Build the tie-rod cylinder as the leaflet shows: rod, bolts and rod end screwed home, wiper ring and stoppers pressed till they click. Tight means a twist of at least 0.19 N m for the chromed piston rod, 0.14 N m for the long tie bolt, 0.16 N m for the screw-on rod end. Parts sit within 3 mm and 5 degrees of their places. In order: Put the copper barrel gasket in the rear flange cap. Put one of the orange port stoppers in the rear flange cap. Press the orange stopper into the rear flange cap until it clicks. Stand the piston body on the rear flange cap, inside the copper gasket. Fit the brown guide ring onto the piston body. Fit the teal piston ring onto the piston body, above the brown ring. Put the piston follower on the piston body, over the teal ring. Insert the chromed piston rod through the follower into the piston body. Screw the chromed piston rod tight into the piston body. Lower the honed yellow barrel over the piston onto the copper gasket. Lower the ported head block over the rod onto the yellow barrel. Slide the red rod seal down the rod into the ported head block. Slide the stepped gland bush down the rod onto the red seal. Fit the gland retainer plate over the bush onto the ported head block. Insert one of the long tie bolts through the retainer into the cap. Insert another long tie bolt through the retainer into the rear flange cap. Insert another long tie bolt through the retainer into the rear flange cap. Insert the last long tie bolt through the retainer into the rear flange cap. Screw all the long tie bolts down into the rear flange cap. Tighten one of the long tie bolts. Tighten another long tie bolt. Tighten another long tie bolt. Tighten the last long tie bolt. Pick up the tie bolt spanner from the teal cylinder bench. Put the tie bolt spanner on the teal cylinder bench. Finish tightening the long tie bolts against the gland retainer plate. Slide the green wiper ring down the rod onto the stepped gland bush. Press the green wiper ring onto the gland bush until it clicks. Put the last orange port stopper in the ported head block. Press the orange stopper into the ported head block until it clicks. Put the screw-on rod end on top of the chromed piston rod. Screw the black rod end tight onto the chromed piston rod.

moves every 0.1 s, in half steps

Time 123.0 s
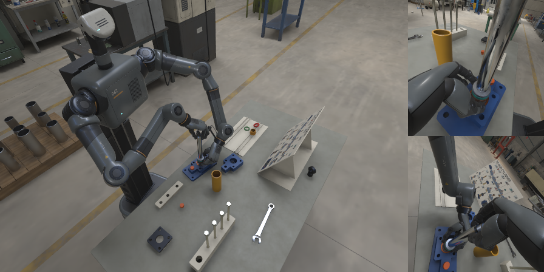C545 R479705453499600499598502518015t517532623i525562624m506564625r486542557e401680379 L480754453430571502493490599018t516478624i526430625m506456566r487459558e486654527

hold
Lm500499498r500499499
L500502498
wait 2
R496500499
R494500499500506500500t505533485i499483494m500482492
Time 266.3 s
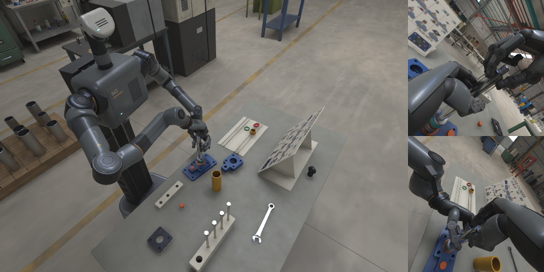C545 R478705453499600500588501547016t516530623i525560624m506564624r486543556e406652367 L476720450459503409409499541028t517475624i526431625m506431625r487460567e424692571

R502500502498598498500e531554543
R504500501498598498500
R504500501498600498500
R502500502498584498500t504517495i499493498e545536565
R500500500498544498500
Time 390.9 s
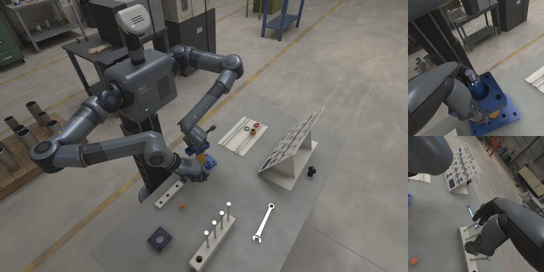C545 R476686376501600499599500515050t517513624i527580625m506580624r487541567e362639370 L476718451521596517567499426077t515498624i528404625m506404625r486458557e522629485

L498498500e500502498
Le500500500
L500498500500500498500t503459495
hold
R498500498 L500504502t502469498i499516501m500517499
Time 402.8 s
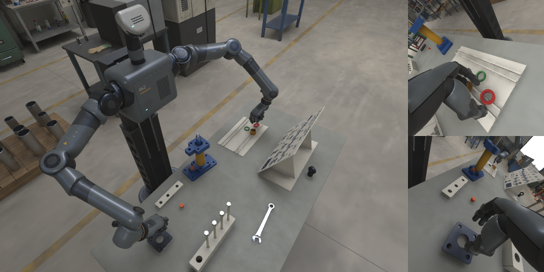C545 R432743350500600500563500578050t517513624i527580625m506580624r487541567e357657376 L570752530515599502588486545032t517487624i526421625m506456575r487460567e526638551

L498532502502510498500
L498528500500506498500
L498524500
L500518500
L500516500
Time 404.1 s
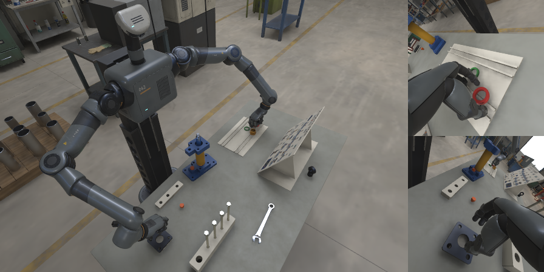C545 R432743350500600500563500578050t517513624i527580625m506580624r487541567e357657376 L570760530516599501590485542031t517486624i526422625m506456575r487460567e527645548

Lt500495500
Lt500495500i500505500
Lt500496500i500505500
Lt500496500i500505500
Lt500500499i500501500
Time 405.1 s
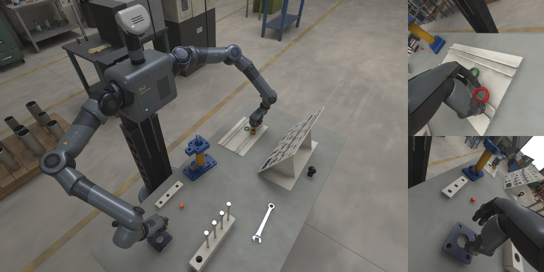C545 R432743350500600500563500578050t517513624i527580625m506580624r487541567e357657376 L570760530516599501590485542020t516479623i526430625m506456573r487460564e527645548

Lm500500497r500500497
Lt502489499i499511498m500500497r500500497
Lt502493499i500507499m500500497r500500497
Lm500500497
Lm500500497r500499498
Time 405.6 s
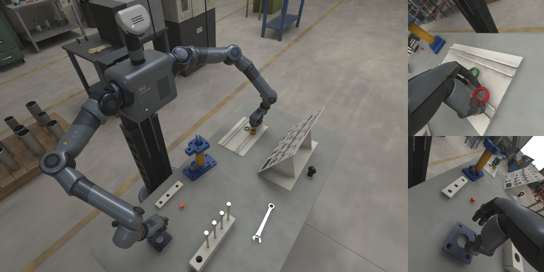C545 R432743350500600500563500578050t517513624i527580625m506580624r487541567e357657376 L570760530516599501590485542020t516479624i526429625m506456567r487460559e527645548

Lm500500497
hold
Lr500499499
hold
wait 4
L500496500
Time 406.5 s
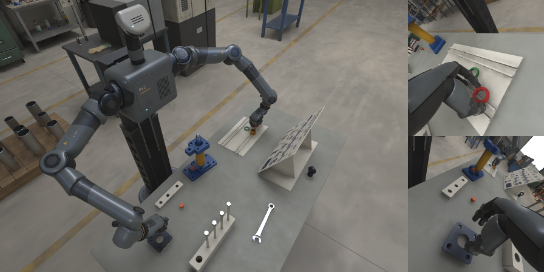C545 R432743350500600500563500578050t517513624i527580625m506580624r487541567e357657376 L570760530516599501590485542020t516479623i526429625m506456564r487458557e527645548

L500490500
L500484500
L498482500
L500480502
L500482500
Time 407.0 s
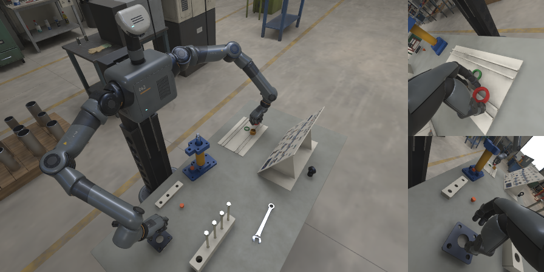C545 R432743350500600500563500578050t517513624i527580625m506580624r487541567e357657376 L570755530517599501590484542020t516479623i526429625m506456564r487458557e526641550

L500488500
hold
hold
hold
L500472498502500502500
L497442496503498504500
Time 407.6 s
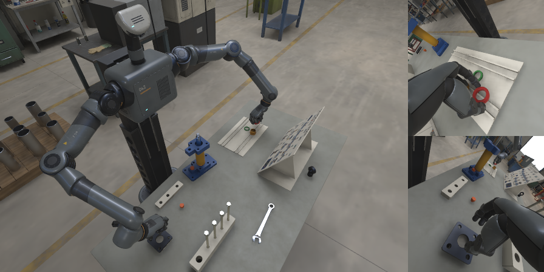C545 R432743350500600500563500578050t517513624i527580625m506580624r487541567e357657376 L570752530516599502590485542020t517479623i526429625m506456564r487458557e526639552

L492416491503498504500
L483404485503498506500t502492499i499508498
L473402477505498507500t502490499i499510498
L465408468505498507500t502489498i499512497r500499499
R500500500 L455416458505496507500t502487498i499513497m500499499
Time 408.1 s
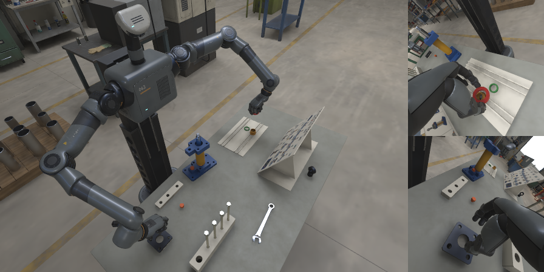C545 R432743350500600500563500578050t517513624i527580625m506580624r487541567e357657376 L564728525512599506589487543020t517479624i526430625m506456564r487458557e520624561

L446426451506496509500t502485497i499514496
L436440445504498509500t502484497i498516496e482466514
L431450440503498507500e486474511
L426460435503498507500
L424470433503498507500
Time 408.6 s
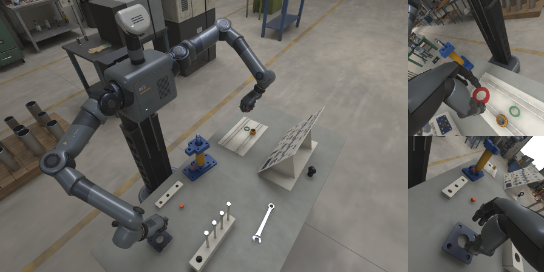C545 R432743350500600500563500578050t517513624i527580625m506580624r487541567e357657376 L546712510505599511589491544020t516479624i526430625m506455563r486457557e515616566

L423474431503498506500
L422476432503498506500
L422476434503498507500
L422474432503496507500
L422476432503496506500e515490473
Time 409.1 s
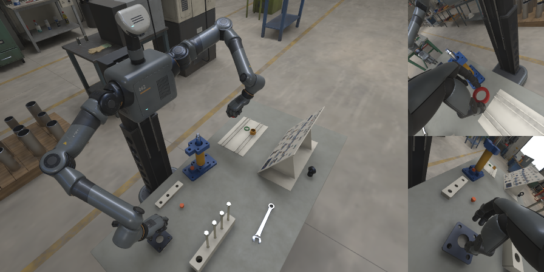C545 R432743350500600500563500578050t517513624i527580625m506580624r487541567e357657376 L527705493500599514589493546020t516479624i526430625m506455563r486457557e517615563

L424476433503498506500t504484497e518492468
L424474433503498506500e521496461
L420476432503498507500
L422476432502498508500
L422476432501498506500
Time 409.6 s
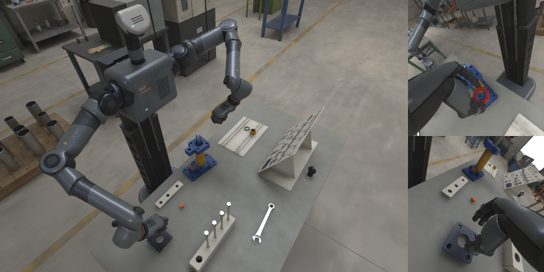C545 R432743350500600500563500578050t517513624i527580625m506580624r487541567e356657376 L506698474495598519588496547020t516479624i526430625m506455563r486457557e523614552

L424474433503498506500
L422474434503498506500e520492433
L423476431501498506500e516490428
L426480435502498508500e514496426
L446502451501498506500
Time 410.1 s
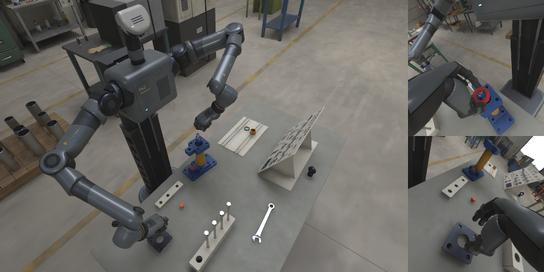C545 R432743350500600500563500578050t517513624i527580625m506580624r487541567e356657376 L483691454489597522587499549020t517479624i526430625m506455563r486457557e529613533

L470524471501498504500
L488522488501498504500
hold
hold
hold
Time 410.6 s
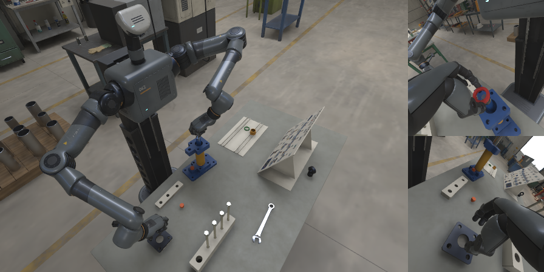C545 R432743350500600500563500578050t517513624i527580625m506580624r487541567e356657376 L479695450487596523587500550020t517479624i526430625m506455563r486457557e530615527

L499506504502500498500
L499510506504500497500
L499508504
L500506502502500500500
L500508502
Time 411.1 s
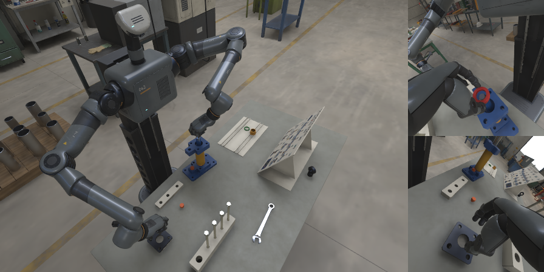C545 R432743350500600500563500578050t517513624i527580625m506580624r487541567e357657376 L478696451488596525587498550020t517479624i526430625m506455563r486457557e530615527

L500510500
L500514500
L500520500
L500520500
L500516500
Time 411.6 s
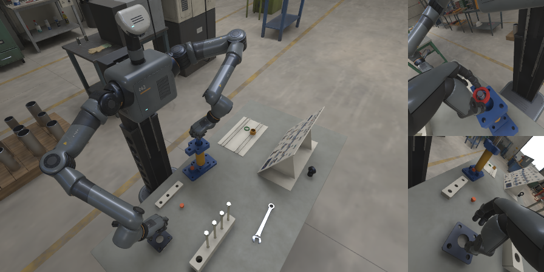C545 R432743350500600500563500578050t517513624i527580625m506580624r487541567e356657376 L478701451488596525587498550020t517479624i526430625m506455563r486457557e531617525

L500512500
L500508500
hold
hold
L500512502
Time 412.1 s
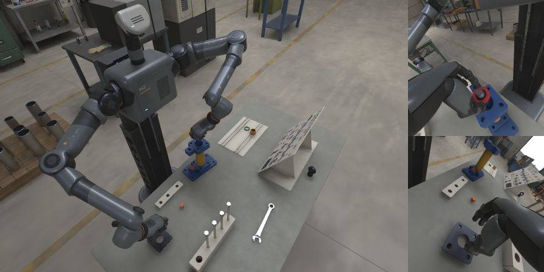C545 R432743350500600500563500578050t517513624i527580625m506580624r487541567e356657376 L478702451488596525587498550020t517479624i526430625m506455563r486457557e531618525

L500524502t503488498i499510497e500502492
L500536502t503488498i499512497
L500540500t503487497i499513496
L500534502t503485497i499515496
L500522502t503484497i499516496
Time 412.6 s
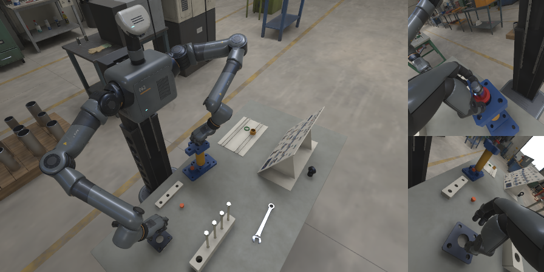C545 R432743350500600500563500578050t517513624i527580625m506580624r487541567e356657376 L478711451488596525587498550020t517479624i526430625m506455563r486457557e531622522

L500514502
L500510502
L500506502
hold
hold
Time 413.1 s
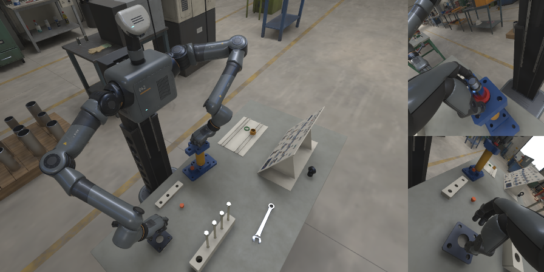C545 R432743350500600500563500578050t517513624i527580625m506580624r487541567e356657376 L478713451488596525587498550019t517478624i526429625m506455563r486457557e532623521

L500472502
L500446500
L498438500e495466517
L498444502e494468513
L500466500
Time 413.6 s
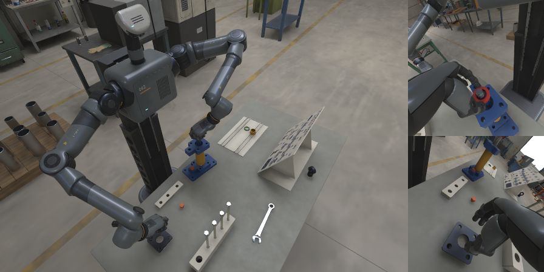C545 R432743350500600500563500578050t517513624i527580625m506580624r487541567e357657376 L478701451488596525587498550019t517478624i526430625m506455563r486457557e531617525

L500490500
hold
hold
L502504498509500502500
L501508496513500504500
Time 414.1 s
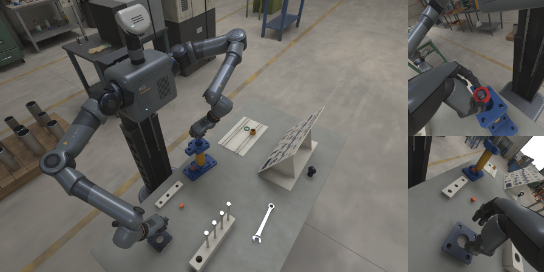C545 R432743350500600500563500578050t517513624i527580625m506580624r487541567e357657376 L478700451488596526587498550019t517478624i526430625m506455563r486457557e531617524

L501508494509500502500
L502506498504500501500
L500508502
L500512502
L500518500
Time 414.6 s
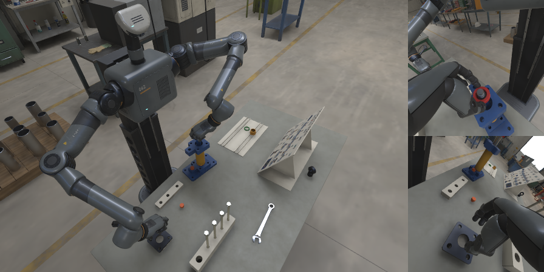C545 R432743350500600500563500578050t517513624i527580625m506580624r487541567e357657376 L479703451486594532587496549019t517478624i526430625m506455563r486457557e531619521

L500524500
L500534500
L500540500
L500532500
L500522502e500508492
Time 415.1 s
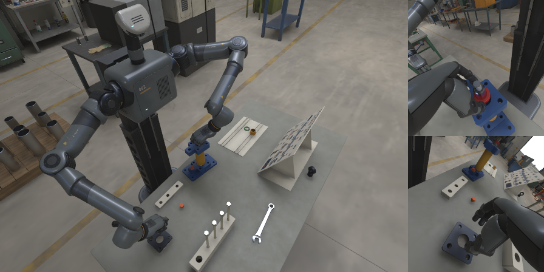C545 R432743350500600500563500578050t517513624i527580625m506580624r487541567e357657376 L479711451486594532587496549019t517478624i526430625m506455563r486457557e532623519

L500514500e499498494
L500508500e499498496
L500504500e500500498
Le500500500
hold
